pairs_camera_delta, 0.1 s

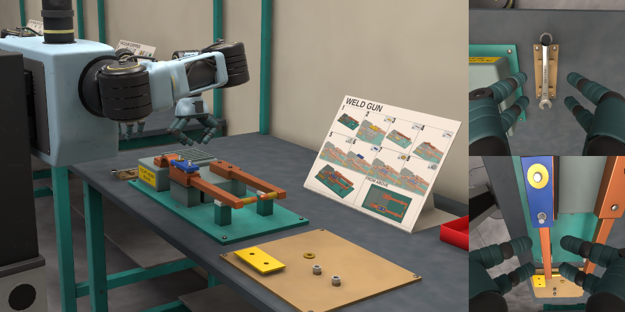R -102 -22 1712, 8 99 11, 86 -13 49, 28, tips 19 -22 109, 19 22 109, -19 22 109, -19 -22 109. L -322 -72 2002, 0 95 31, -54 -26 80, 49, tips 19 33 131, 19 -32 131, -19 -32 131, -19 33 131. Base. Camera 611, 1 -96 -27

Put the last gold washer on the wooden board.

R: position x=-27 y=+5 z=+36 rotation rx=+0.9 ry=-2.2 rz=-0.6 grip=-1 thumb thumb_x=+0 thumb_y=+0 thumb_z=+0 index index_x=+0 index_y=+0 index_z=+0 middle middle_x=+0 middle_y=+0 middle_z=+0 ring ring_x=+0 ring_y=+0 ring_z=+0 | L: position x=+0 y=+0 z=+0 grip=+1 thumb thumb_x=+0 thumb_y=+0 thumb_z=+0 index index_x=+0 index_y=+0 index_z=+0 middle middle_x=+0 middle_y=+0 middle_z=+0 ring ring_x=+0 ring_y=+0 ring_z=+0
